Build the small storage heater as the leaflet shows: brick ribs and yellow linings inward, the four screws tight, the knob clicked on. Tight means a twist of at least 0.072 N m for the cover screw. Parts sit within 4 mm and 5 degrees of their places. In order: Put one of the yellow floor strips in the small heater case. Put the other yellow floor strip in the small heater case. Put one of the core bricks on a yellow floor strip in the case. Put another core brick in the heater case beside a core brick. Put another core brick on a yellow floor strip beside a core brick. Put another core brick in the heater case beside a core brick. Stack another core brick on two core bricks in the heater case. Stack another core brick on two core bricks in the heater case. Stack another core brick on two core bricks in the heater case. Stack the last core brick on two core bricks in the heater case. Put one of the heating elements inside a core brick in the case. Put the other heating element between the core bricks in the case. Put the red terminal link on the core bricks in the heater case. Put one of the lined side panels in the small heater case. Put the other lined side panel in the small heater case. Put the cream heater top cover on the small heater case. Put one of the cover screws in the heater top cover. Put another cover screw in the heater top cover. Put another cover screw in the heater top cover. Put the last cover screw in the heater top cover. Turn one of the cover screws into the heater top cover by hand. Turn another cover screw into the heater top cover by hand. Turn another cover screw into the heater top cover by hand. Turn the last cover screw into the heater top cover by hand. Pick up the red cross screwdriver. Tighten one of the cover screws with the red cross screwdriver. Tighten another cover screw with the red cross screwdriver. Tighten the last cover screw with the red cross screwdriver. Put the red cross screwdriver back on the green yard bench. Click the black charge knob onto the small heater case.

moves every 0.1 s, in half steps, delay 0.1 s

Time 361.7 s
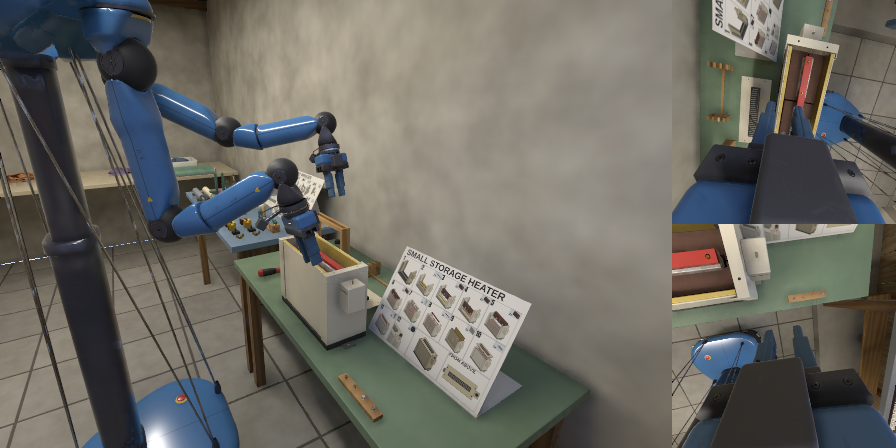C519 R487594452530595499555481419027e397570456 L501569523518594471415500448026e411521544

B518491500
R504498501 B521489500
B524488500
B526487500
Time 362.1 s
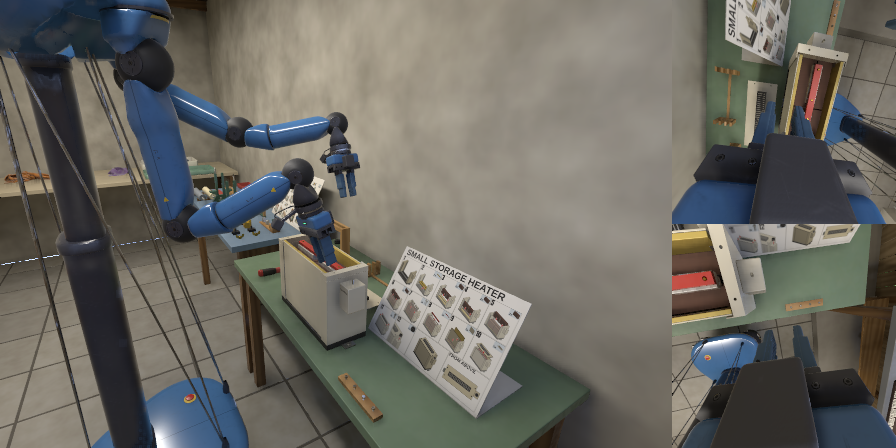C519 R497595453530595499555482419027e405570456 L511570524518594471415500448026e420521544

B529486500
B531484500
B532483500
B533483500
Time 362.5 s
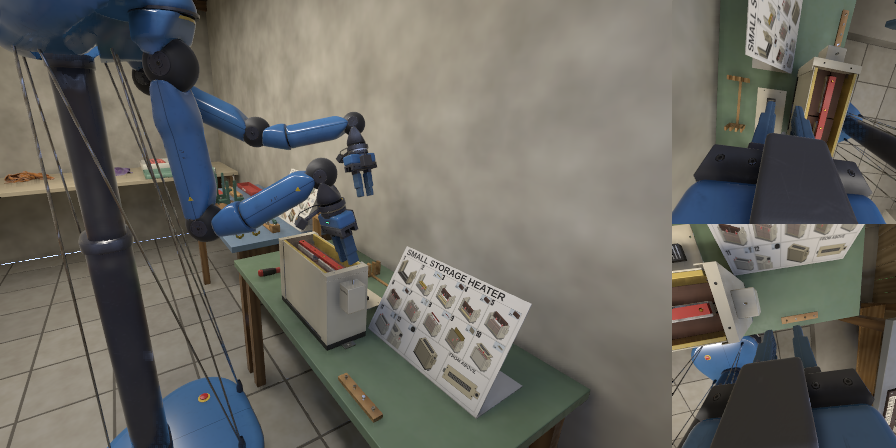C519 R512594454530595499555481419027e419570458 L526569525518594471415500448026e434521546

L502496500 B535483499
B535482499
B535482500
B534483500
